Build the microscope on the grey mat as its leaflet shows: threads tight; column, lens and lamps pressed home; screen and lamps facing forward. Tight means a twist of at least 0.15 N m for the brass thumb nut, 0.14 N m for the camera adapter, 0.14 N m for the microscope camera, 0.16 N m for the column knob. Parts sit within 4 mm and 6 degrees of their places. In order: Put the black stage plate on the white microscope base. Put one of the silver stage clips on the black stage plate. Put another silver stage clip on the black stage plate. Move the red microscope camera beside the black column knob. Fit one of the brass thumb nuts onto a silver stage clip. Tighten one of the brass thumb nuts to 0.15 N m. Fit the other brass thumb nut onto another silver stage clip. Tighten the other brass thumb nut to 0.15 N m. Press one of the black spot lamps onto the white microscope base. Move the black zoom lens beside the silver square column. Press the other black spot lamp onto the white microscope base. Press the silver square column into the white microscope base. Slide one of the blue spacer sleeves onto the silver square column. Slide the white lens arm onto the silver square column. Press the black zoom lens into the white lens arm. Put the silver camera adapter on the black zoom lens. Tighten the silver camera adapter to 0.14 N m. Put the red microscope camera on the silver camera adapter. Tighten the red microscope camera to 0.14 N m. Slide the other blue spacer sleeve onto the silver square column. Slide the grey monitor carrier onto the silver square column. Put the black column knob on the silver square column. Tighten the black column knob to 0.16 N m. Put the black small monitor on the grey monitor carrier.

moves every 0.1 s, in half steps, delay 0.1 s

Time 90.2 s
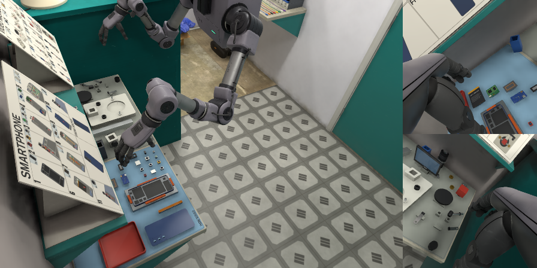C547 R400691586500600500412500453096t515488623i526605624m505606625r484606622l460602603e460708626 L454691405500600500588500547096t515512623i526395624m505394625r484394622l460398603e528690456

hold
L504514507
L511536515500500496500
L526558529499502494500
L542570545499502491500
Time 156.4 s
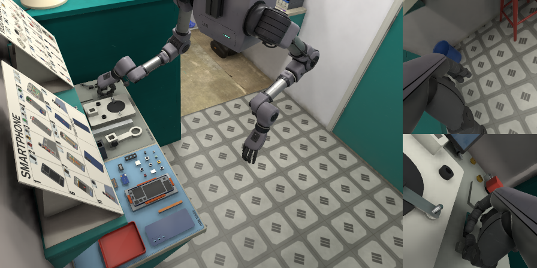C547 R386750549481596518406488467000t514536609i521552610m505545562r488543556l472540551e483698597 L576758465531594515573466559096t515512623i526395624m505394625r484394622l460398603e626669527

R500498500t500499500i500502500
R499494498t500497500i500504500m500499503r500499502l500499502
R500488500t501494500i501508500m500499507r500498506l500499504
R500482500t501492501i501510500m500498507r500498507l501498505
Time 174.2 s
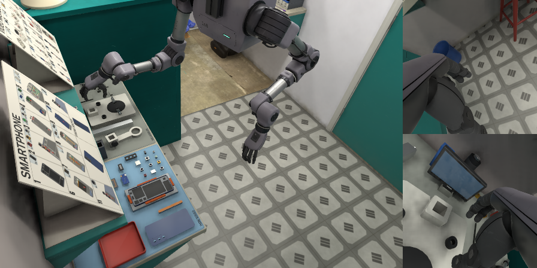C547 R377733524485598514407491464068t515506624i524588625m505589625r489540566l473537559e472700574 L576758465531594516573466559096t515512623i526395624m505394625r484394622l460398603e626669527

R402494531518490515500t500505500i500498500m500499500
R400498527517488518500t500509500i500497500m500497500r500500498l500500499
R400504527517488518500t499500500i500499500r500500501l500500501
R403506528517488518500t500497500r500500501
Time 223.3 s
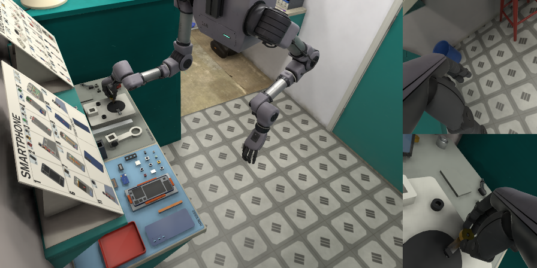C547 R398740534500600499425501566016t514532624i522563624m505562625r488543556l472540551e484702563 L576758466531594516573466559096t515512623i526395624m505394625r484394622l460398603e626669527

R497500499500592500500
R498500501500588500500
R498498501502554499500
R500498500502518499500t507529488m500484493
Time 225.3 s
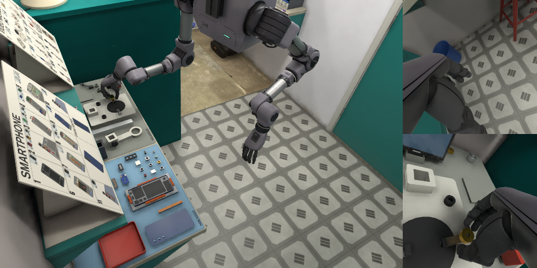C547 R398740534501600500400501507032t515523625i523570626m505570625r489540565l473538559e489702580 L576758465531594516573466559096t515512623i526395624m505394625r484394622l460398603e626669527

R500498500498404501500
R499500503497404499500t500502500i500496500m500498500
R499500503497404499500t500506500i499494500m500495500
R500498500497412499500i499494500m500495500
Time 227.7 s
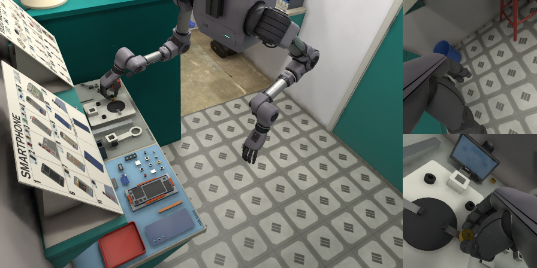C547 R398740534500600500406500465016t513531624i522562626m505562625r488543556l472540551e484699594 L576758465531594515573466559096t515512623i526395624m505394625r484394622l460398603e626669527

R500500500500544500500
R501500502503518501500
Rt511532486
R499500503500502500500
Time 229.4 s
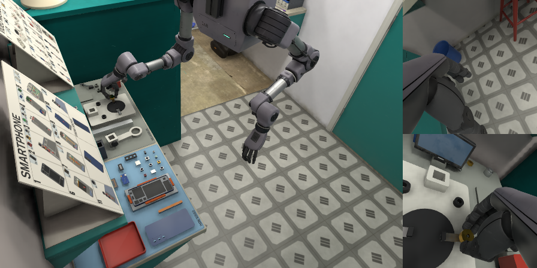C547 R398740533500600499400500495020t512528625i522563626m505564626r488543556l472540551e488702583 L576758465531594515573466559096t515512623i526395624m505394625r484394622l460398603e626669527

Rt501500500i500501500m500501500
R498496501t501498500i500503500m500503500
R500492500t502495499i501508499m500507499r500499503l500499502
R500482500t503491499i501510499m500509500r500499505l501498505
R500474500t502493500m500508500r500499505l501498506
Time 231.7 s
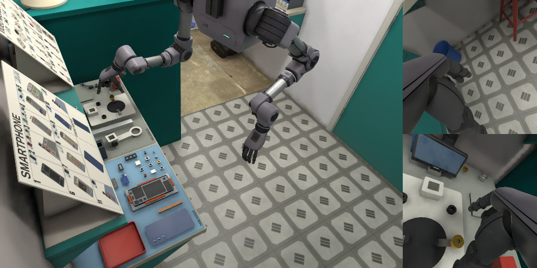C547 R398732533500600499400500496072t515488623i526605624m505544574r489540566l473537559e486701582 L576758465531594516573466559096t515512623i526395624m505394625r484394622l460398603e626669525

B531523499
B539529499
B541530499
B539528499
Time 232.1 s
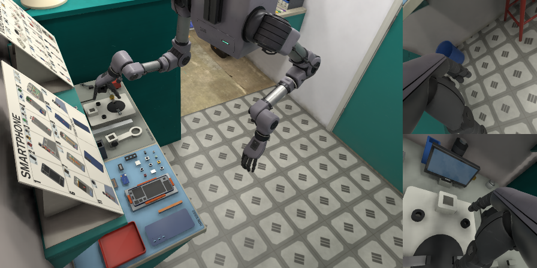C547 R395731516500600499400500496072t515488623i526605624m505544574r489540566l473537559e482701564 L572758447531594515573466559096t515512623i526395624m505394625r484394622l460398603e622669506

B532523499
B519514500
hold
hold
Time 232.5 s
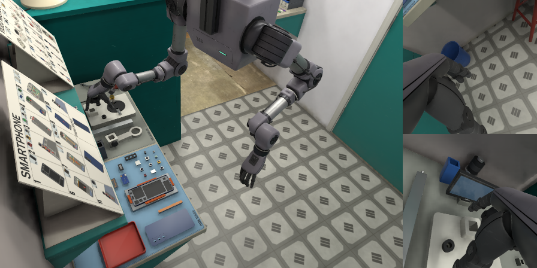C547 R392731501500600499400500496072t515488623i526605624m505544574r489540566l473537559e480702552 L569758432531594515573466559096t515512623i526395624m505394625r484394622l460398603e620669494

hold
hold
hold
hold
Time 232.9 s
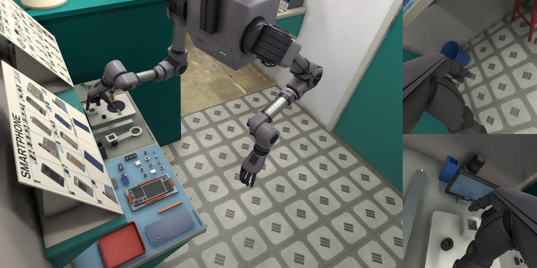C547 R392732503500600499400500496072t515488623i526605624m505544574r489540566l473537559e480701553 L570758434531594515573466559096t515512623i526395624m505394625r484394622l460398603e620669495

R488486511503496501500i500499500
R473472525507490500500t500504501i500496501
R450472545514482504500t500507501i499493501
R435480560516474504500t500510501i499491501
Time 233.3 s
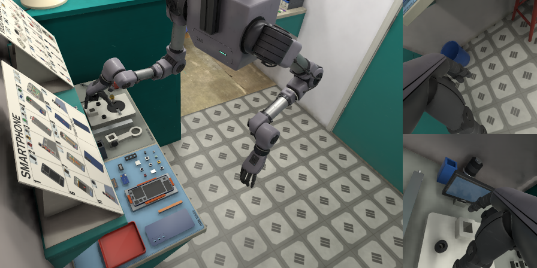C547 R388728506499600503400500491068t515490624i526603625m505544574r489540566l473537559e473699560 L570758434531594515573466559096t515512623i526395624m505394625r484394622l460398603e620669495

R429486569517472506500t500510500i499489500
R426490568514472508500t500511500i499490500
R431500553509470511500t500511500i499490500
R434510542506468510500t500511500i499490500
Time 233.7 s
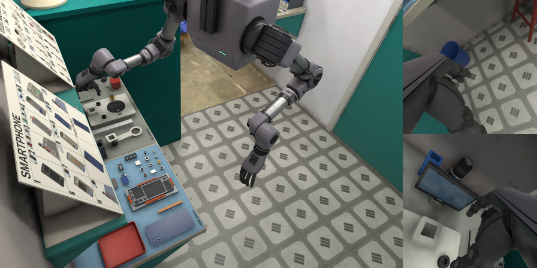C547 R372725521492599514405497470049t515503624i524589626m505544574r489540566l473537559e457685580 L570758434531594516573466559096t515512623i526395624m505394625r484394622l460398603e620669495

R434522529504466511500t500511500i499489500
R434526517504466511500t500512500i499489500
R435530507507466512500t500510500i499489500
R433530499509468511500t500508500i500495500
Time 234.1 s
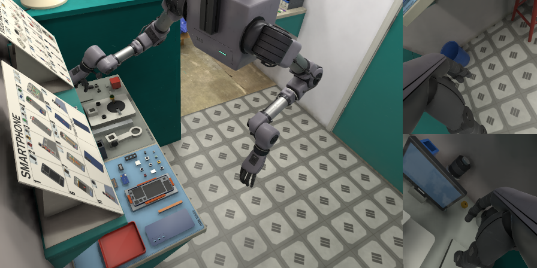C547 R357730527481597515416492446029t515516624i523576626m505544574r489540566l473537559e450681582 L570758434531594515573466559096t515512623i526395624m505394625r484394622l460398603e620669495

R436530488511470512500t500497500
R433530481512468514500t500505499i499491498m500500499r500500499l500500499
R439528470511468512500t500499500i500498500m500499500r500500501l500501500
R441526462511468515500t500502500i500498500m500500501
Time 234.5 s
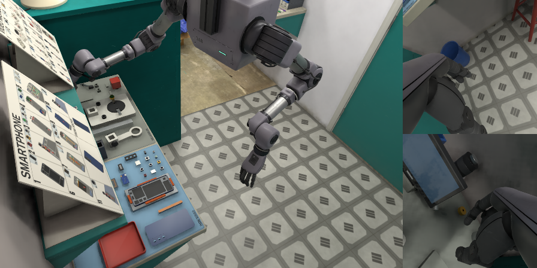C547 R342736524469593517432491427020t515521624i522568625m505544574r489540565l473537559e444684569 L570758434531594515573466559096t515512623i526395624m505394625r484394622l460398603e620669495

R447524452511470515500t500501501i500504501m500500501r500500501l500500501
R453522446511470515500t500501500
R463518452507476512500
R475516464503484510500
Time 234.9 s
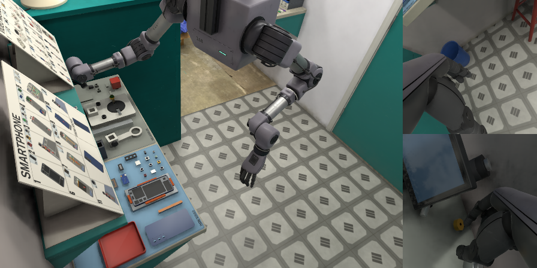C547 R331741514456588516451491413020t515522625i523570626m505544575r489540566l473538560e437685553 L570758434531594515573466559096t515512623i526395624m505394625r484394622l460398603e620669495

R489510481503492505500
R499502494
hold
hold
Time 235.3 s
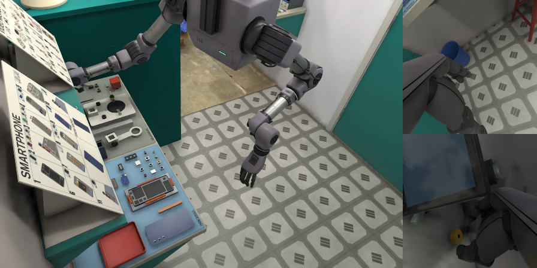C547 R328742511452587515456491411020t515522624i523571626m505544575r489540566l473537560e436685549 L570758434531594515573466559096t515512623i526395624m505394625r484394622l460398603e620669495

R498510501
R497518502
R494518501498500501500
R494516501t500501500i500498500
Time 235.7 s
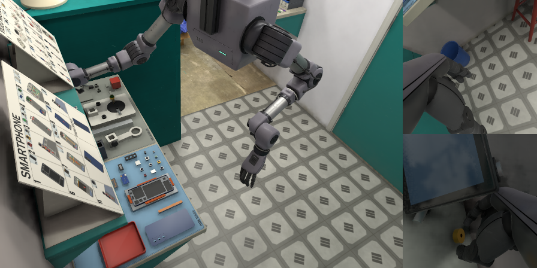C547 R328745511452587514456491411020t515522624i523571626m505544575r489540566l473537560e435685548 L570758434531594515573466559096t515512623i526395624m505394625r484394622l460398603e620669495

R497512502t500505500i500494500
R498506501
R500504500t500504500i500494500
R500502500t500504500i500494500
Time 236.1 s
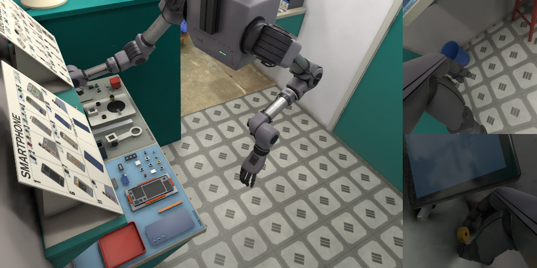C547 R327747511452586514456490411014t515526624i522566626m505544575r489540566l473537560e434684546 L570758434531594515573466559096t515512623i526395624m505394625r484394622l460398603e620669495

Ri500499500
Rt500499500i500498499
Rt500507498i499491497m500500499r500500499l500500499
Rt501515496i498482494m500500497r500500497l500500497
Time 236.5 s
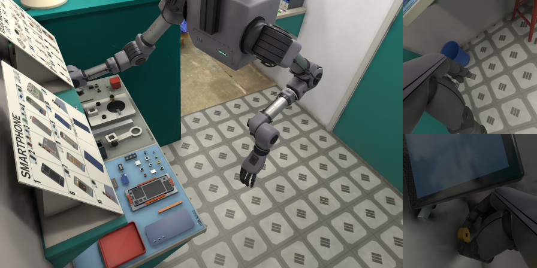C547 R327747511452586514456490411012t515527624i522564626m505544575r489540566l473537560e434684546 L570758434531594515573466559096t515512623i526395624m505394625r484394622l460398603e620669495

Rt502522493i498479492
Rm500500497r500500497
R501496502t504522493m500500497r500500497l500500498
R501480506500502500500t505521493i498480492m500500497r500500497l500500498
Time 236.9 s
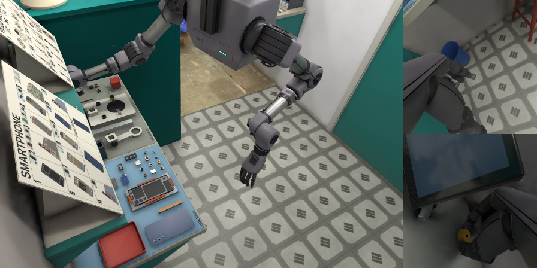C547 R327747511452586514456490411009t512529624i522561625m505544571r489540563l473537557e434684547 L570758434531594515573466559096t515512623i526395624m505394625r484394622l460398603e620669495

R501466518499506498500t506521493m500500497r500500497l500500498
R504474546499518498500m500500497r500500497l500500498
R509492576500528500500
R514502584500532500500t506520494m500500497r500501497l500501498
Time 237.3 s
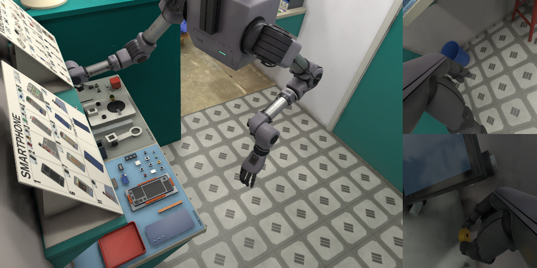C547 R328742518454587518448490415008t513529624i522561626m505544567r489540559l473537554e437685555 L570758434531594515573466559096t515512623i526395624m505394625r484394622l460398603e620669495

R514504584500534500500
R510496582500534500500i498479491m500500497l500501498
R506488582500532500500m500501498r500501499
R501492582500532500500
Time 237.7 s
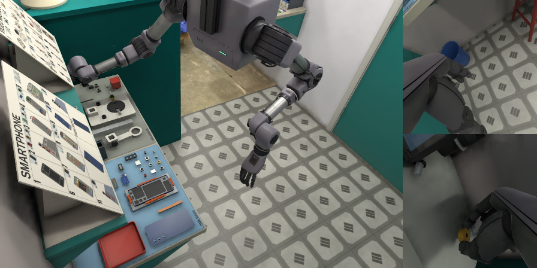C547 R331742537460587529428490431009t514529624i522561626m505544564r488541557l473539552e442684567 L570758434531594515573466559096t515512623i526395624m505394625r484394622l460398603e620669495

R498502577503530501500m500501499r500502499l500501499
R498520549503520501500
R499532519
R502524499
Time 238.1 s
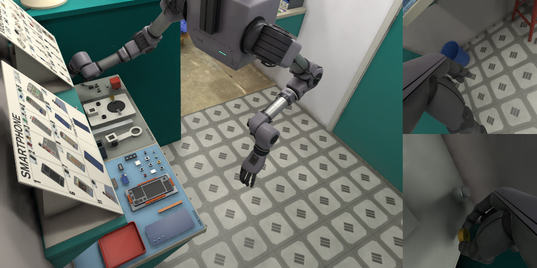C547 R331744551466587536417491445010t514529624i522561625m505545563r488543556l472539551e442684568 L570758434531594515573466559096t515512623i526395624m505394625r484394622l460398603e620669495

R501508497500500500500
hold
hold
hold
